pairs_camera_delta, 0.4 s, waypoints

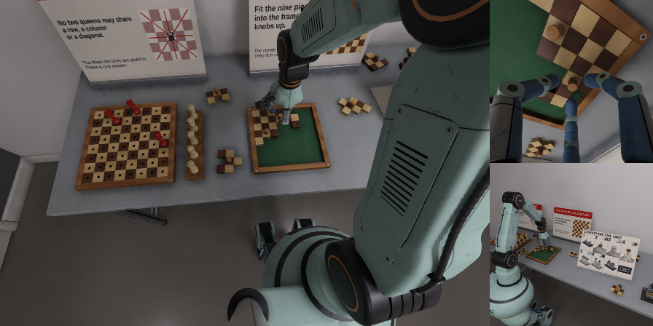R 116 -160 680, 1 34 94, -6 -94 34, 38, tips 0 -27 146, 23 14 146, -23 13 147. Base. Head -5 69. Camera 627, 0 -36 -93

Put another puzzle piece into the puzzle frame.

position x=-43 y=-32 z=-17 rotation rx=-0.4 ry=-3.0 rz=-6.7 grip=-1 thumb thumb_x=+0 thumb_y=+0 thumb_z=+0 index index_x=+0 index_y=+0 index_z=+1 middle middle_x=+0 middle_y=+1 middle_z=+0 | base forward=+0 left=+0 turn_left=+0.0
